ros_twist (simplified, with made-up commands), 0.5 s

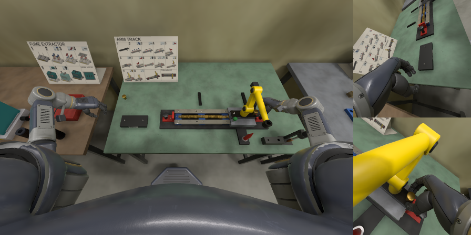R 472 -465 110, -5 18 -98, 98 21 -1, 31, tips 15 24 125, 23 69 125, 6 70 125, -10 40 65, -21 39 58. L 443 428 134, 0 1 -100, -50 86 1, 32, tips 15 -23 125, 24 -70 125, 6 -70 126, -10 -40 66, -21 -39 59. Base. Head 0 62. Camera 97 0 745, 47 0 -88, 0 -100 0

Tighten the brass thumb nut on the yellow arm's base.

right_twist: {linear: {x: 0.004, y: 0.000, z: 0.001}, angular: {x: 0.02, y: -0.02, z: 0.83}}
right_gripper: {position: 0.031}
right_thumb: {thumb_x: 0.000, thumb_y: 0.000, thumb_z: 0.000}
right_index: {index_x: 0.000, index_y: 0.000, index_z: 0.000}
right_middle: {middle_x: 0.000, middle_y: 0.000, middle_z: 0.000}
right_ring: {ring_x: 0.000, ring_y: 0.000, ring_z: 0.000}
right_little: {little_x: 0.000, little_y: 0.000, little_z: 0.000}
left_twist: {linear: {x: 0.001, y: -0.001, z: 0.000}, angular: {x: 0.00, y: 0.00, z: 0.00}}
left_gripper: {position: 0.033}
left_thumb: {thumb_x: 0.000, thumb_y: 0.000, thumb_z: 0.000}
left_index: {index_x: 0.000, index_y: 0.000, index_z: 0.000}
left_middle: {middle_x: 0.000, middle_y: 0.000, middle_z: 0.000}
left_ring: {ring_x: 0.000, ring_y: 0.000, ring_z: 0.000}
left_little: {little_x: 0.000, little_y: 0.000, little_z: 0.000}
cmd_vel: {linear: {x: 0.000, y: 0.000}, angular: {z: 0.000}}
head: {pan: 0.00, tilt: 0.00}
